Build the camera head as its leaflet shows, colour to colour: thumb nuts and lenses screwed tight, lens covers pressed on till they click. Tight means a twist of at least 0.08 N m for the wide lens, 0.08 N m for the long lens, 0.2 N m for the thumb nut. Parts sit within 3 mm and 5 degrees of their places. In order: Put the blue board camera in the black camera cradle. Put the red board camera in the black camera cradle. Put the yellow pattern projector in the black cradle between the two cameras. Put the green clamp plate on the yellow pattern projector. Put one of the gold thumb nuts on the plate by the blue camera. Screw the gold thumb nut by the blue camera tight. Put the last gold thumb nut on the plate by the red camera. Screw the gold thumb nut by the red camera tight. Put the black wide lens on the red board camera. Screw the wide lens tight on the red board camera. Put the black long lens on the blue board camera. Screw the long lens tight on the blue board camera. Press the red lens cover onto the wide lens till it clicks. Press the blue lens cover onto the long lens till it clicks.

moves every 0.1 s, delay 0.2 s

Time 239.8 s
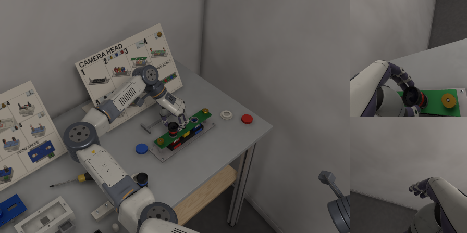C546 R613707350500600500596500530096t515488623i521606624m504606625r487607622l472604602e601676261 L503748479501600500405501532034t514479625i524430625m506430625r489457556l478458551e436707424

L499501500500463501500t501503500i500495500m500495500
L499500500500451501500i500497500m500498500
L499500499501447500500t501502500m500499500r500500501
L499499499501449500500t500501499r501503503l500501501
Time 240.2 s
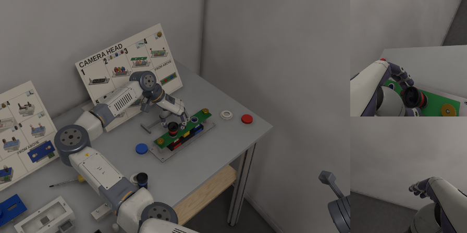C546 R613707350500600500596500530096t515488623i521606624m504606625r487607622l472604602e601676261 L503748479499600499401499486042t514483625i524425625m506425625r489457556l478458551e429703416

L500499500501453500500t500500499i500499500m500499500r500502506l501502505
L500499500501458499500r500501504l500502504
L501500500501461499500t500499500r500500506l501501506
L500500500500463500500r500499504e525451495
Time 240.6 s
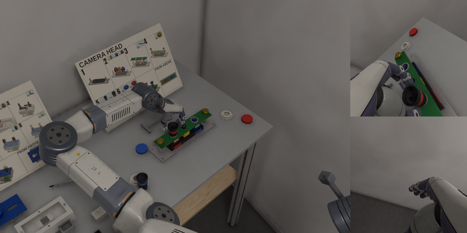C546 R613707350500600500596500530096t515488623i521606624m504606625r487607622l472604602e601676262 L503748479500600500430500429043t515483624i524424625m506425625r490460561l478460554e428684406

L501501500500463500500l501501504e518474502
L501500500500461500500r500500502l500500502e506502510
L500500501500456499500l500500501e505517520
L499499502500450500500
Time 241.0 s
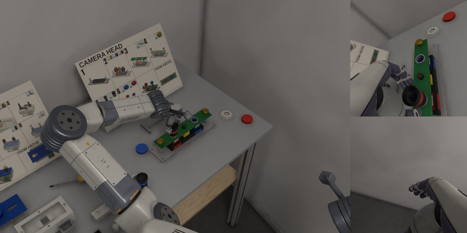C546 R613708350500600500596500530096t515488623i521606624m504606625r487607622l472604602e601676261 L503748478500600500474500403043t515482624i524424625m506425625r490459565l479461559e434673407

L500500501500445500500
L501501500500442501500
L501501500500443501500
L500501500500445500500
